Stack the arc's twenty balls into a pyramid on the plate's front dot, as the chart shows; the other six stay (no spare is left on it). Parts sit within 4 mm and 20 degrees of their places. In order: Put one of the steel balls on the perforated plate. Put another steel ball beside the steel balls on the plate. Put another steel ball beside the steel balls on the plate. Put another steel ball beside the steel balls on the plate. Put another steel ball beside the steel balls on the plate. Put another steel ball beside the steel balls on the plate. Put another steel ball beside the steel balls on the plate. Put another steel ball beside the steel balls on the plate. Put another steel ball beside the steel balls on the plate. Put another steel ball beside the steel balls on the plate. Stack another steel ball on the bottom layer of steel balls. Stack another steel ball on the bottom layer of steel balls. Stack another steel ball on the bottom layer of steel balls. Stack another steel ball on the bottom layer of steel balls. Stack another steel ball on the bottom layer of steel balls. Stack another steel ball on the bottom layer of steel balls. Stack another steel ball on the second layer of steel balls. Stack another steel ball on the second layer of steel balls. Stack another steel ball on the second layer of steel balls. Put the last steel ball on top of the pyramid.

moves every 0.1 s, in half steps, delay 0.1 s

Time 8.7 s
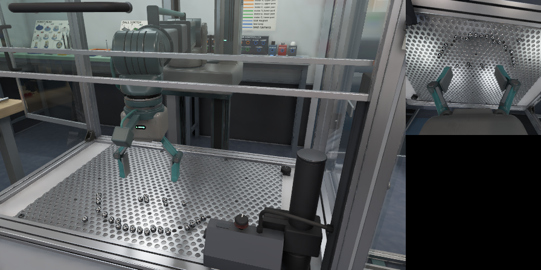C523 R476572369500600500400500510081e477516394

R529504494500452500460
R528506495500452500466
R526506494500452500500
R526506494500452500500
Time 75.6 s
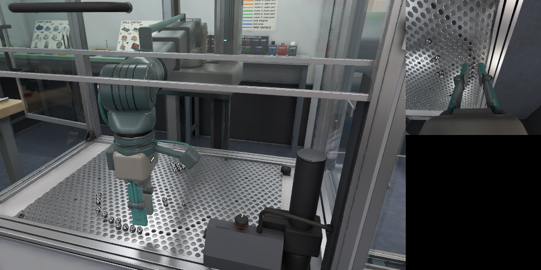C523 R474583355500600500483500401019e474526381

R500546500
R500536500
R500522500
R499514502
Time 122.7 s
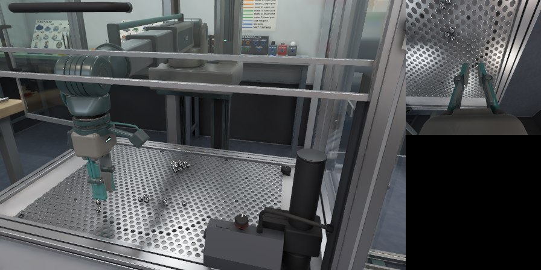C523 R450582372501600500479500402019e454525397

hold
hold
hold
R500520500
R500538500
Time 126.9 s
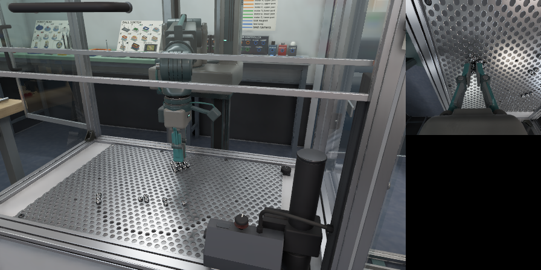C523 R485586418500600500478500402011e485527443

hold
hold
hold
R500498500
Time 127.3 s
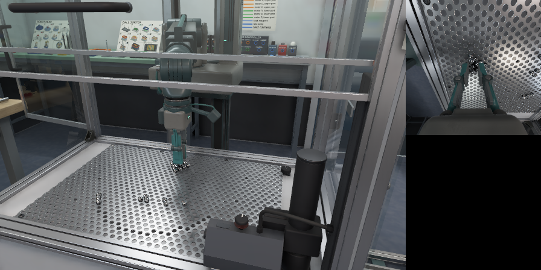C523 R485587418500600500478500402019e485528443

R500484500
R497468498500502500500
R482464480500510500500
R463470459500522500500
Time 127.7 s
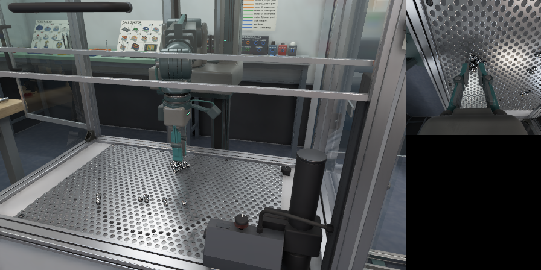C523 R485584417500600500477500403019e484526443

R441480435500534500500
R428488422500542500500
R418492415500546500500
R416496411500546500500
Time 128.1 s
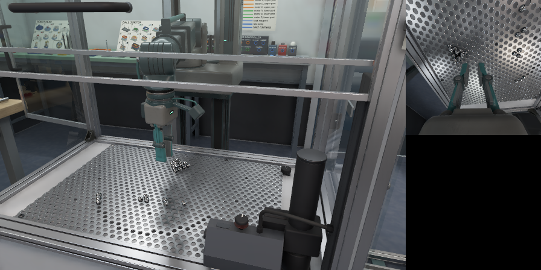C523 R475580407500600500458500409019e477523433

R416500411500548500500
R416502411500548500500
R415506412500548500500
R417508413499546502500
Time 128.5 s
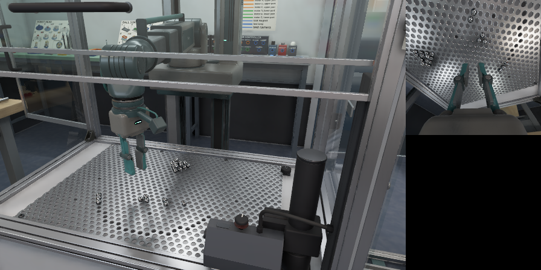C523 R460580391501600500434501425019e465523418

R426510425499542502500
R439512437499534502500
R457512457500524500500
R475512473500514500500
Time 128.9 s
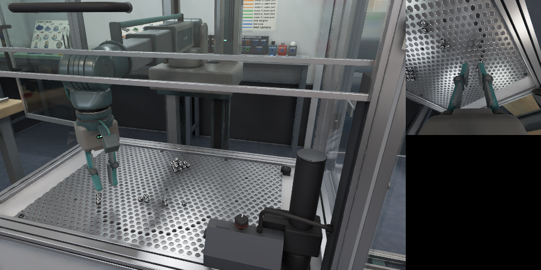C523 R448582378500600500418500443019e453524404

R489508487500508500500
hold
hold
hold
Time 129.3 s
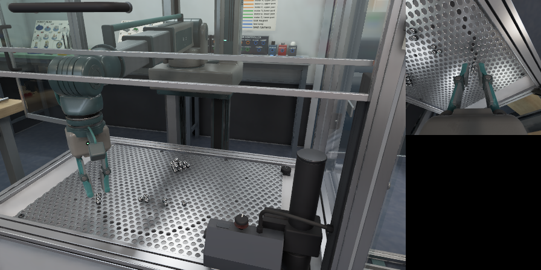C523 R446583376500600500415500447019e450525401

R500520500
R500538500
R500546500
R500536500
R500524500
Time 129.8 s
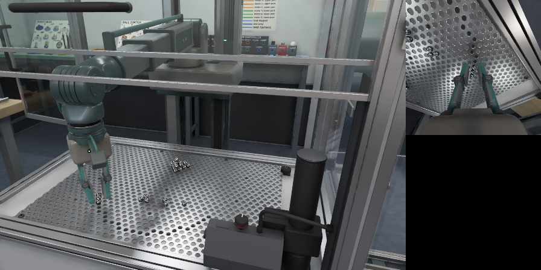C523 R446588376500600500415500447019e450530401

R500514500
hold
hold
R500500500500500500490
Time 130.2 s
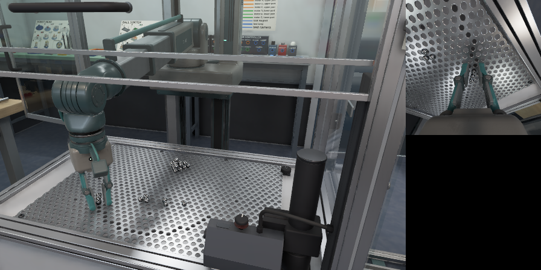C523 R446591376500600500415500447019e450532400

hold
hold
hold
R500498500
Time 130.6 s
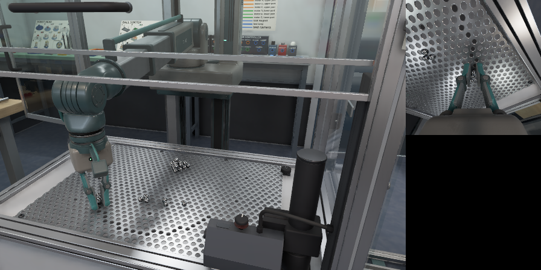C523 R446591376500600500415500447011e450532400

R500482500
R502466504
R519460518
R539466538
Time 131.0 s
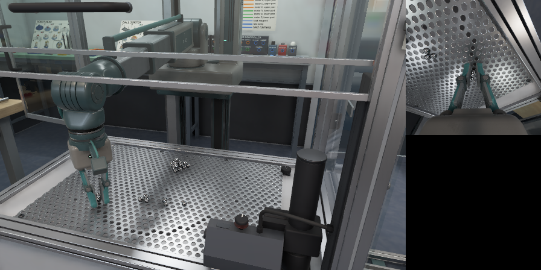C523 R446589376500600500415500447011e450530401

R564474558
R578478573
R587484582
R590488584
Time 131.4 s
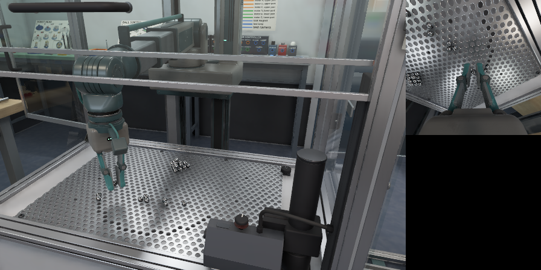C523 R455584384500600500415500447011e459526409

R590490584
R590492584
R588496583
R587498582
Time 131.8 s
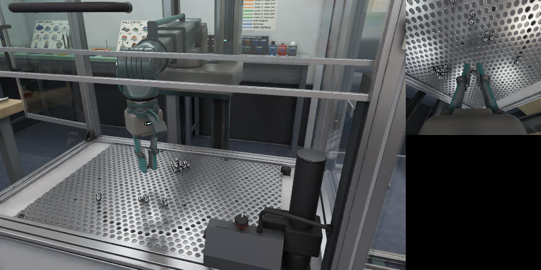C523 R470582399500600500415500447011e472524424

R578502573
R563504560
R543508540
R527510524
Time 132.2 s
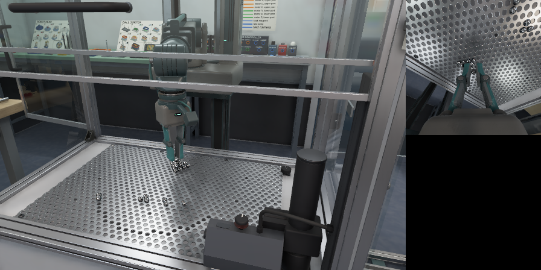C523 R484582412500600500415500447011e484524437

R513506512
hold
R502500501
hold
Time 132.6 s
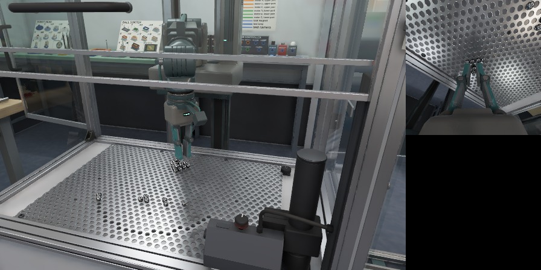C523 R488583415500600500415500447011e487525440

hold
R500510500
R500520500
R500522500
R501518498
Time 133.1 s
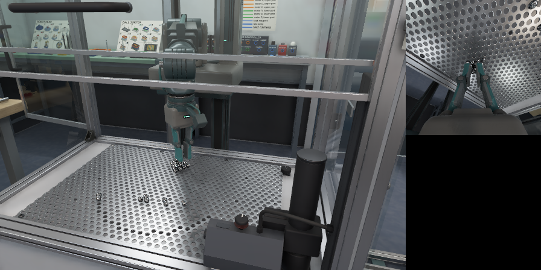C523 R488585415500600500415500447011e486526440

R501512498
R500508500500500500508
hold
hold
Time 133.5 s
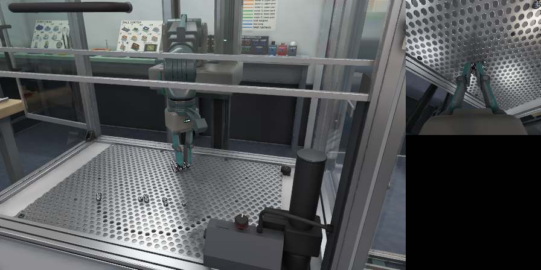C523 R488587415500600500415500447011e487528440

hold
hold
hold
R500498500
R500484500
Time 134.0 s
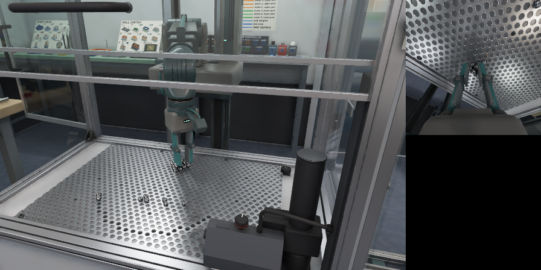C523 R488587415500600500415500447019e486528440

R497468498
R480464483500504500500
R458470465500510500500
R435480443500516500500
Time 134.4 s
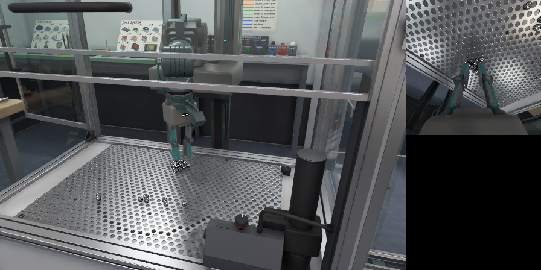C523 R486582414500600500415500448019e486525439

R418488432500520500500
R409494425500522500500
R405496423500522500500
R405500423499522502500
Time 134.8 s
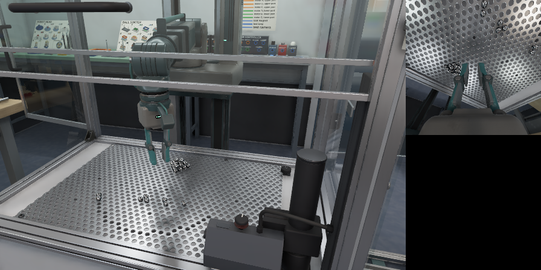C523 R472580402501600500409501458019e475523429

R405502423499522502500
R407504424499522502500
R409508425500522500500
R420510433500520500500
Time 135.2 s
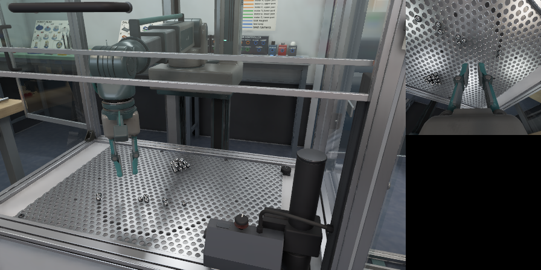C523 R456580389500600500405500470019e461523415

R434512445500516500500
R454512462499512502500
R470512476
hold
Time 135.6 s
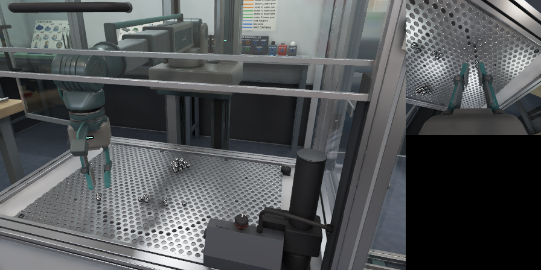C523 R445582380501600500402501479019e450524405

R495504497
hold
hold
R500520500
R500538500
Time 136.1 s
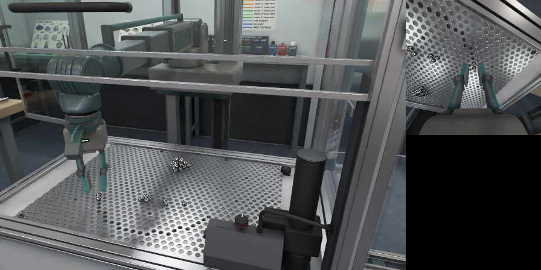C523 R444583379500600500402500480019e449525404

R500546500
R500536500
R500524500
R500514500
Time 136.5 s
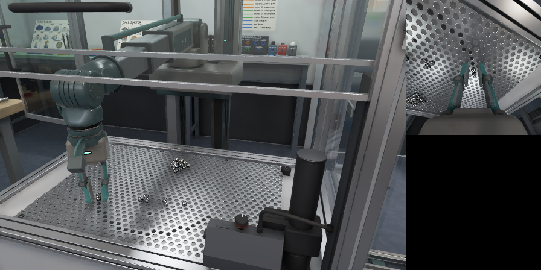C523 R444590379500600500402500480019e449531404

hold
hold
R500500500500500500490
hold
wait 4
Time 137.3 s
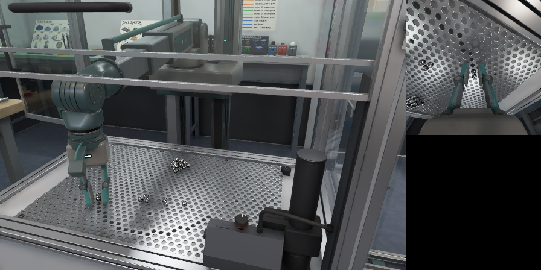C523 R444591379500600500402500480019e449532404

hold
hold
R500498500
R500482500
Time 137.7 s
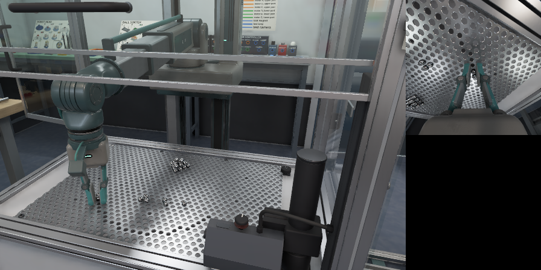C523 R444591379500600500402500480011e449532404

R503466502500502500500
R518460516500508500500
R538466532502514501500
R560474550500520500500
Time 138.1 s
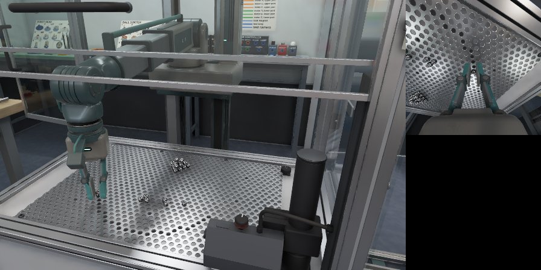C523 R444587380500600500402500481011e449529404

R573478562500524500500
R582484571500528500500
R584488572501528498500
R584490572501528498500
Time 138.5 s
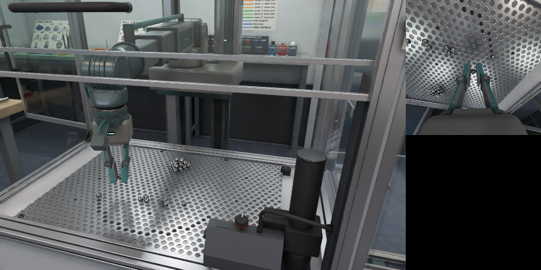C523 R456583389500600500400500495011e460525414

R584492572501528498500
R584496572500530500500
R582498571500528500500
R572502564500526500500
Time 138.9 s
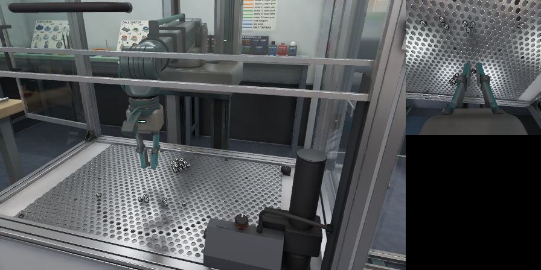C523 R471581402500600500401500512011e472524427

R559504552501520498500
R542508535501514498500
R525508520501508498500
R513506509
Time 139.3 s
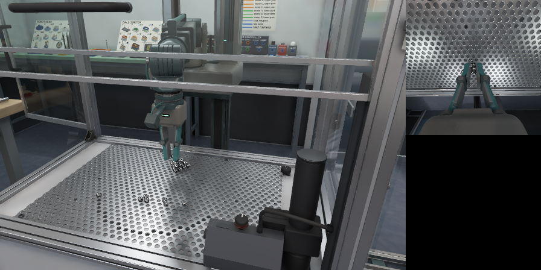C523 R482582411500600500403500525011e482524436

R505504503500502500500
R502502501
hold
hold
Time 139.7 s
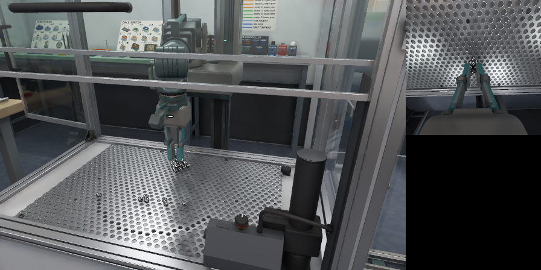C523 R483583412500600500404500527011e483525437

R500510500
R500518500
R500522500
R500516500
R500512500
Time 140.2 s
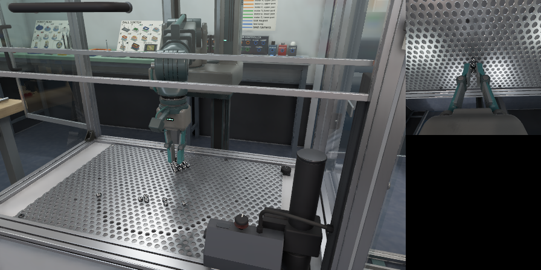C523 R483585413500600500404500527011e483527437

R500508500500500500508
hold
R500502500
hold
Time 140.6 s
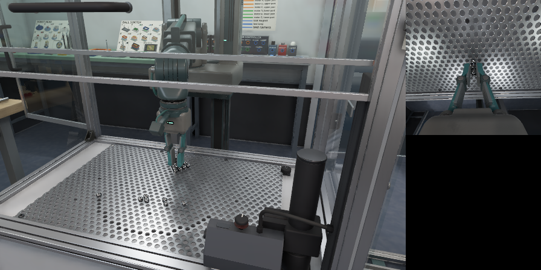C523 R483587412500600500404500527011e483528437

hold
hold
R500498500
R500482500
R497468498
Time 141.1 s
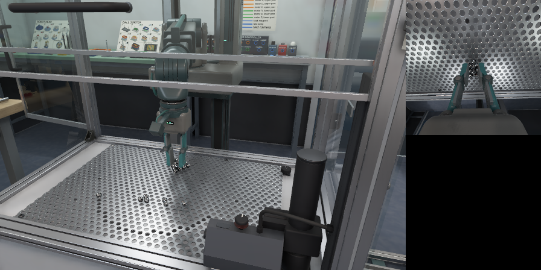C523 R483587412500600500404500527019e483528437

R476462483
R451470465
R423480443
R405488430
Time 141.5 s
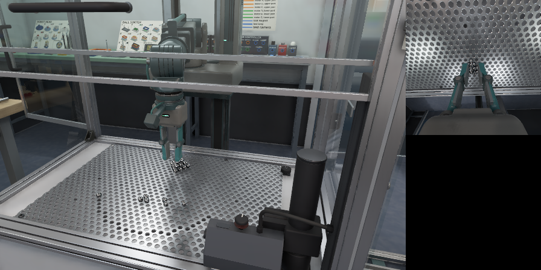C523 R480581410500600500404500527019e480524435

R395494423
R392498420
R391502419
R392506420
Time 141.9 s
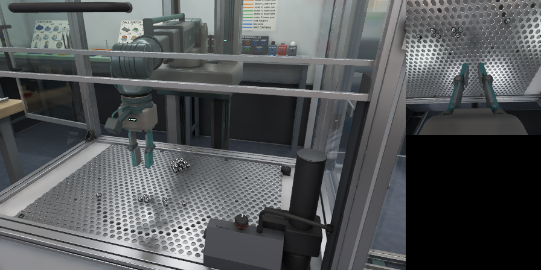C523 R463580398500600500404500527019e466523422

R404510431
R422514444
R448514463
R467514477
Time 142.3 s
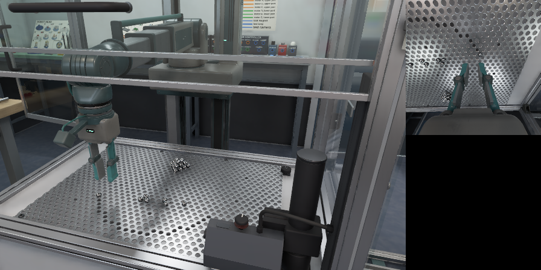C523 R446581385500600500404500527019e451524410

R484508488
R493504495
hold
hold
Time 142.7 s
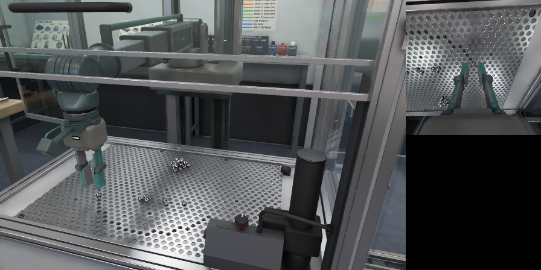C523 R442583382500600500404500527019e447525406

R500520500
R500540500
R500546500
R500536500
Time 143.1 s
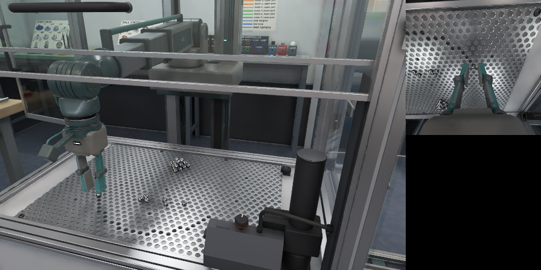C523 R442587382500600500404500527019e447528406

R500522500
R500514500
hold
hold
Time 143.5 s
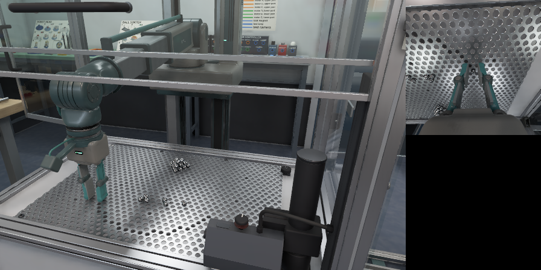C523 R441591382500600500404500527019e447532406

hold
R500500500500500500490
hold
hold
hold
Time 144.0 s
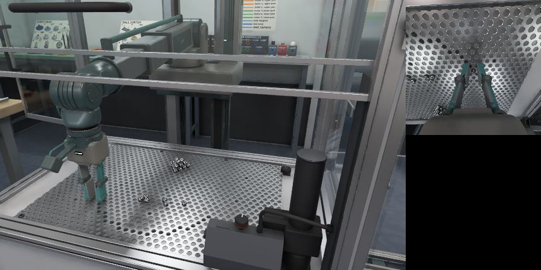C523 R441591382500600500404500527012e447532406

R500490500
R500474500
R511462508
R531460522
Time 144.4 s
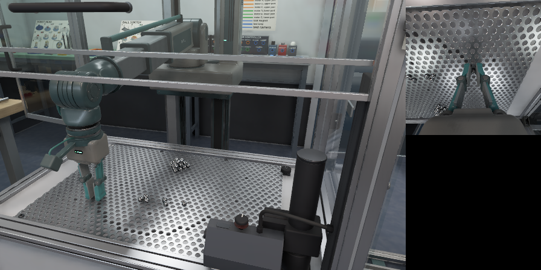C523 R441590382500600500404500527011e447531406

R554468541500498500500
R574472555
R584476565500496500500
R589480568
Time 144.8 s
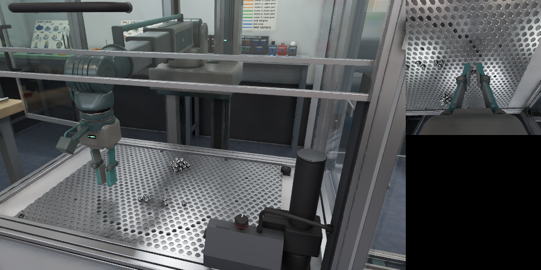C523 R449584388500600500404500526011e454526412

R588484570500496500500
R589488568
R589490568501496498500
R590492570
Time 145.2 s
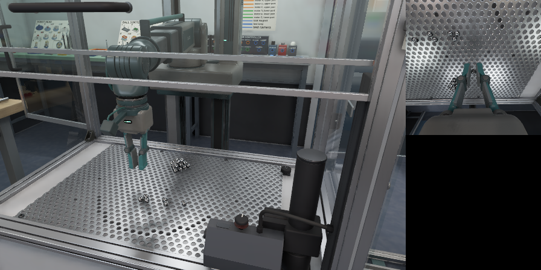C523 R464581400499600500403499525011e467523425

R584494565501496498500
R571498556
R554504541
R535508527
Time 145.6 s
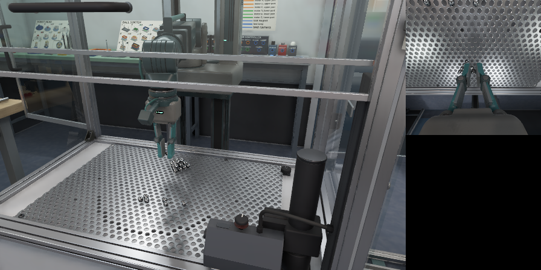C523 R479579411500600500403500523011e480522436

R520508514
R510504507
hold
hold
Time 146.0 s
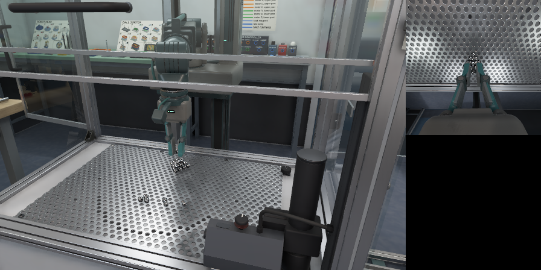C523 R484581414500600500403500522011e483523439

hold
R498510499
R498520499
R500522500
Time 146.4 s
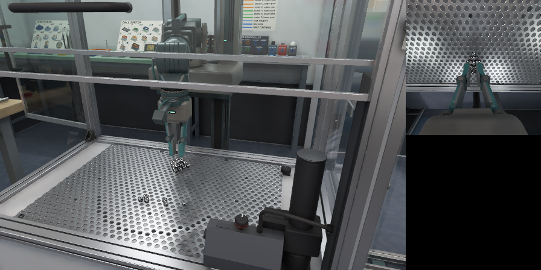C523 R484581414500600500403500522011e483523439

R500518500
R500512500
R500508500500500500508
hold
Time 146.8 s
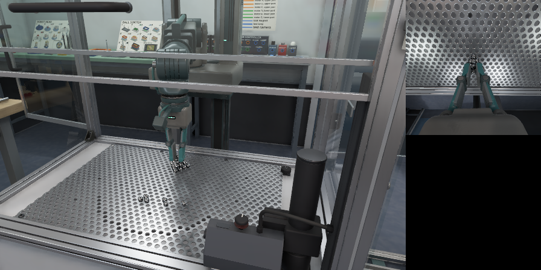C523 R484584414500600500403500522011e483526439

R500502500
hold
R500498500
R500482500
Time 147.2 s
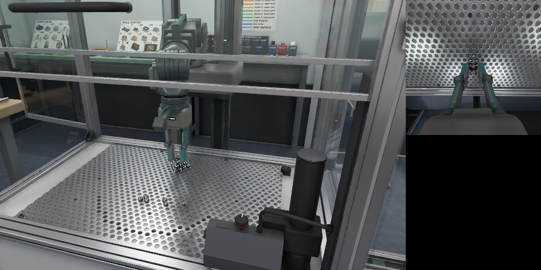C523 R484585414500600500403500522019e483527439

R500464500500500500540
R500450500500502500540
R498442499500504500540
R498442499500506500540
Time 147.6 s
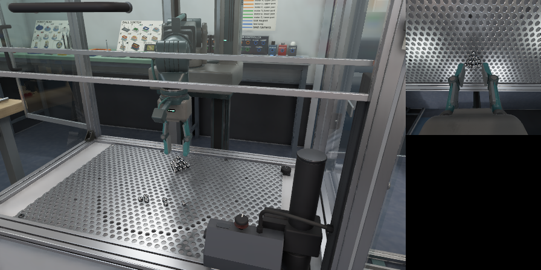C523 R484579414500600500403500523042e483522439

R500444497500506500540
R500458497500506500533
R501472498
R500486500
